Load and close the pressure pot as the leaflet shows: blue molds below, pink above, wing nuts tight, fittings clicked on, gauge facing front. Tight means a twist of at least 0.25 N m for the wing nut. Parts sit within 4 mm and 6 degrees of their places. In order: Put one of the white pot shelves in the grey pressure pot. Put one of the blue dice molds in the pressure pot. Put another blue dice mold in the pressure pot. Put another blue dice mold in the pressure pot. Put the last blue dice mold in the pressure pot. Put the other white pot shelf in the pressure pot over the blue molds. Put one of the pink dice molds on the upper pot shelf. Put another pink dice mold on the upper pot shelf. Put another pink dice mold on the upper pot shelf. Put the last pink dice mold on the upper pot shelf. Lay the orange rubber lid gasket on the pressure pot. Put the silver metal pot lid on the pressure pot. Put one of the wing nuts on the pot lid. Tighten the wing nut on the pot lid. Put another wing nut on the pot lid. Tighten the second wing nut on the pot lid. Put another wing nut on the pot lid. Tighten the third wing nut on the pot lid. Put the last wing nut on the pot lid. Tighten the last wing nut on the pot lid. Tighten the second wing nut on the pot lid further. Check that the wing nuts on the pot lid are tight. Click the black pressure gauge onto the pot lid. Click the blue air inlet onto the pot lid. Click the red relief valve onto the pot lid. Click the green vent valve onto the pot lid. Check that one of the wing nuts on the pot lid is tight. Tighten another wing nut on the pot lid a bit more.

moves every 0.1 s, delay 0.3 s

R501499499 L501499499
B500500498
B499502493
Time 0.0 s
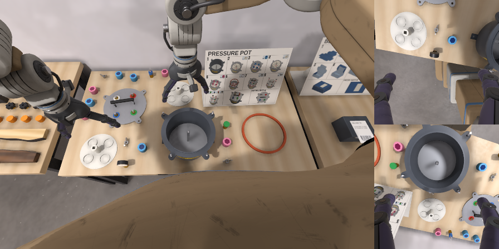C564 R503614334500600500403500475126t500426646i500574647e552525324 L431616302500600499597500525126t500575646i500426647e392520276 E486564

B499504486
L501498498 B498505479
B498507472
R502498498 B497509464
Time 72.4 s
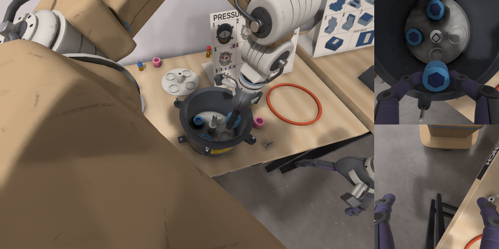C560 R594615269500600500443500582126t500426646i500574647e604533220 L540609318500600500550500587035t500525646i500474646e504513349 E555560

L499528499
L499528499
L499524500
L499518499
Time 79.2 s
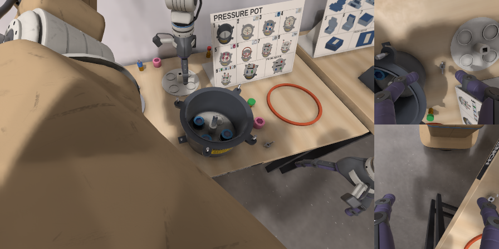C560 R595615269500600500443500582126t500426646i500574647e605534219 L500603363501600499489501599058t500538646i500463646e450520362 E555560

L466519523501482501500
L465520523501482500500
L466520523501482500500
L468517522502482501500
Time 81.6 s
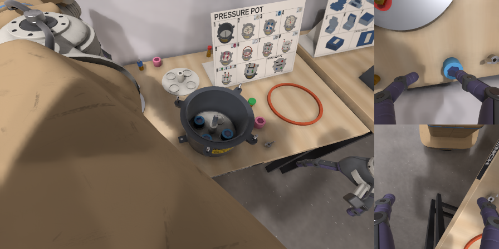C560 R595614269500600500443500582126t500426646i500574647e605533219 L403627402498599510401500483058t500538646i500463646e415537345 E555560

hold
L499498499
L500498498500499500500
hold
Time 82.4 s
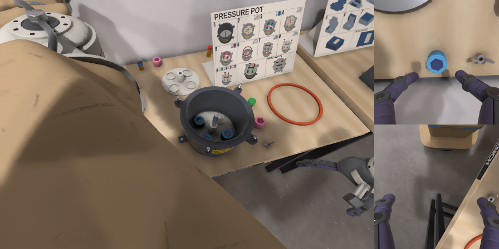C560 R595614269500600500443500582126t500426646i500574647e605533219 L397627404498599510403500474058t500538646i500463646e420538349 E555560

L502497497
hold
hold
L500498498
hold
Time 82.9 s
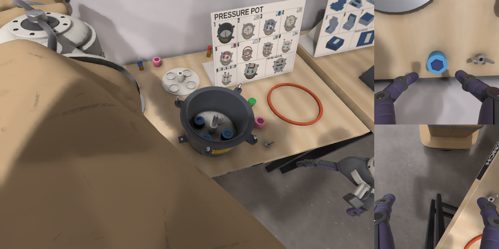C560 R595614269500600500443500582126t500426646i500574647e605533219 L398627404498599510403500474058t500538646i500463646e419538349 E555560

L500500498
L500504498
L501509498
L500514498501500501500
L500516498
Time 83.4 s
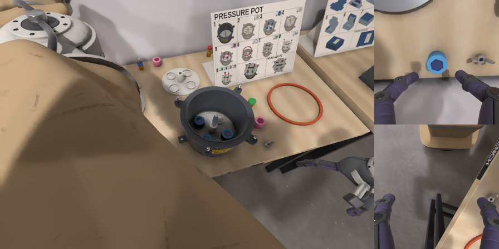C560 R595614269500600500443500582126t500426646i500574647e605533219 L397628404498599510403500474058t500537646i500463646e420538349 E555560

L500517499
L500514499
L500510498
L500506497
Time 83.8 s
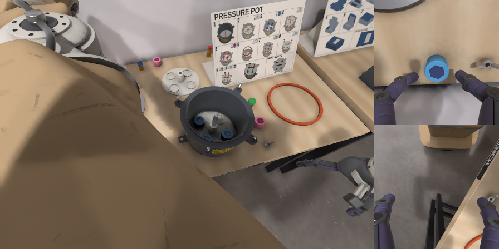C560 R595614269500600500443500582126t500426646i500574647e606533219 L397636404497599511403500474058t500538646i500463646e421540350 E555560

hold
hold
hold
hold
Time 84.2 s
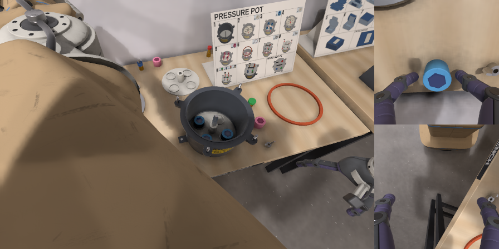C560 R595614269500600500443500582126t500426646i500574647e605533219 L397640404497599511403500474058t500538646i500463646e422541350 E555560

Lt500495500i500505500
hold
Lt500495500i500505500
Lt500495500i500505500
Lt500495500i500505500
Lt500495500i500505500
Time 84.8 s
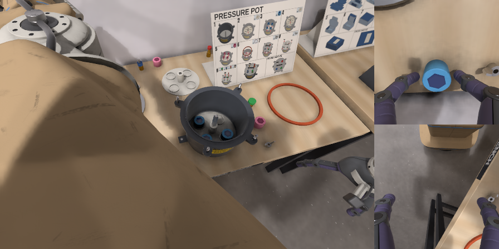C560 R595614269500600500443500582126t500426646i500574647e605533219 L397640404497599511403500474050t500533646i500467646e422541350 E555560

Lt500495500i500505500
Lt500500501i500505500
Lt500497499i500505499
Lt500492497i500512496
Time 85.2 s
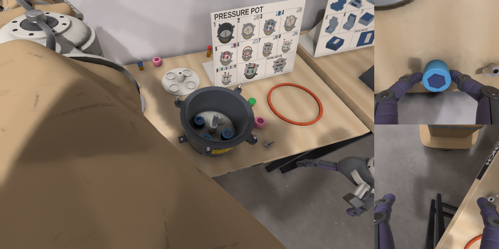C560 R595614269500600500443500582126t500426646i500574647e605533219 L397640404497599511403500474040t500529646i500472646e422541350 E555560

Lt500485495i500519493
Li500520493
Lt500485496i500520494
hold
hold
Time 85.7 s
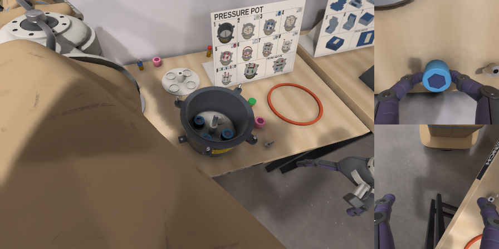C560 R595614269500600500443500582126t500426646i500574647e605533219 L397640404497599511403500474036t500527646i500474646e422541350 E555560

L501491498
L501485497e497492498
L502477496
L505471495
L514471493499501499500
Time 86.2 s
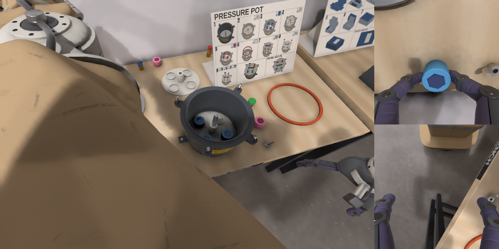C560 R595614269500600500443500582126t500426646i500574647e605533219 L397638404497599511403500474036t500526646i500474646e421540350 E555560

L524475490498503499500
L535483489497504500500
L543491489496505500500
L547496490496505499500
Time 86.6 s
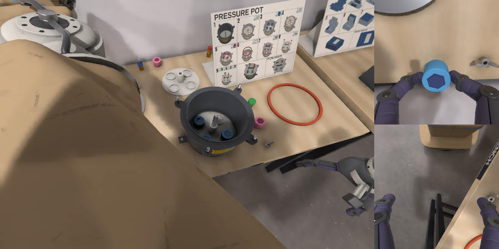C560 R595615269500600500443500582126t500426646i500574647e606533219 L400629403497599511403500475036t500526646i500474646e417536347 E555560

L547497490496505498500
L547497489496505498500
L548497490496505499500
L549496493497506499500
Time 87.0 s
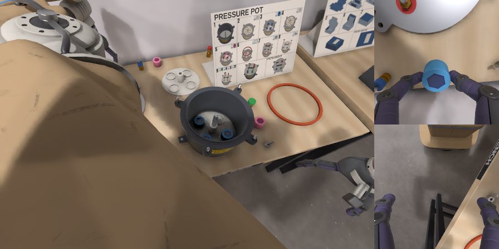C560 R595615269500600500443500582126t500426646i500574647e605533219 L417625399497600507402499481036t500526646i500474646e415533345 E555560

L550496496498506499500
L549497499499506499500
L547499501500506500500
L547498500500506500500
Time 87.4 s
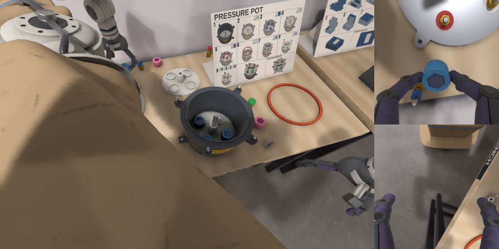C560 R595615269500600500443500582126t500426646i500574647e605533219 L438624396499600502401499489036t500526646i500474646e419534349 E555560

L548496498500506499500
L545491491500506499500
L543486485500506500500
Re500500502 L537483480500506500500e518494508
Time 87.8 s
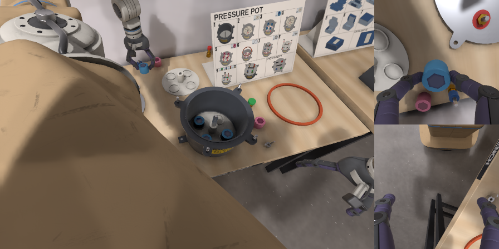C560 R595615269500600500443500582126t500426646i500574647e605533219 L459624396499600501400499499036t500526646i500474646e429537355 E555560

L533482477499505500500
L530480474499505499500
L530478471500506499500
L531477469500506500500
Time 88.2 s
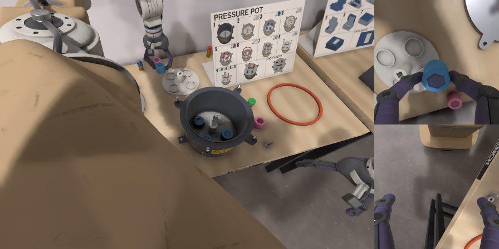C560 R595615269500600500443500582126t500426646i500574647e605534219 L477620391499600501400499507036t500526646i500474646e437538359 E555560

L532478469499506500500
L532478471499506500500e526477504
L533477470499506500500e530471502
L533477470500506500500e532472501
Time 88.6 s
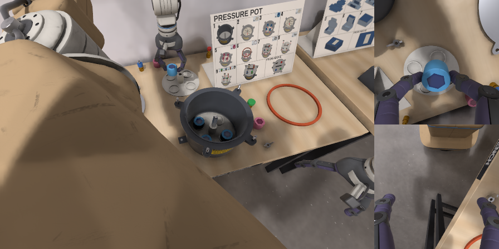C560 R595616269500600500443500582126t500426646i500574647e605534219 L492611378500600502401500517036t500526646i500474646e445530362 E555560

L536480469500507499500e535473499
L536486467500508499500e538475497
L535490465501508499500e538482495
L534494464502509498500e539487494
